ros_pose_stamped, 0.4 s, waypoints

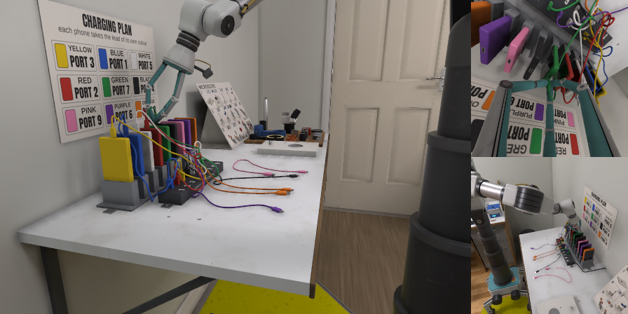R 679 -171 184, 40 22 -89, -8 98 20, 0, tips 0 -10 195, 3 3 200, -3 3 200. Base. Camera 214 562 286, 30 -92 -25, -95 -30 -2
pose: {position: {x: 0.6787, y: -0.1707, z: 0.1840}, orientation: {x: -0.018, y: 0.972, z: 0.109, w: 0.205}}
gripper: {position: 0.0000}
thumb: {thumb_x: 0.0000, thumb_y: -0.0095, thumb_z: 0.1954}
index: {index_x: 0.0031, index_y: 0.0028, index_z: 0.1998}
middle: {middle_x: -0.0028, middle_y: 0.0027, middle_z: 0.2000}
base: {forward: 0.0000, left: 0.0000, turn_left: 0.000}

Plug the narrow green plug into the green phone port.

pose: {position: {x: 0.6784, y: -0.1705, z: 0.1816}, orientation: {x: -0.018, y: 0.972, z: 0.109, w: 0.206}}
gripper: {position: 0.0724}
thumb: {thumb_x: 0.0000, thumb_y: 0.0225, thumb_z: 0.1805}
index: {index_x: -0.0441, index_y: -0.0257, index_z: 0.1650}
middle: {middle_x: 0.0462, middle_y: -0.0265, middle_z: 0.1638}
base: {forward: -0.0001, left: 0.0000, turn_left: 0.000}
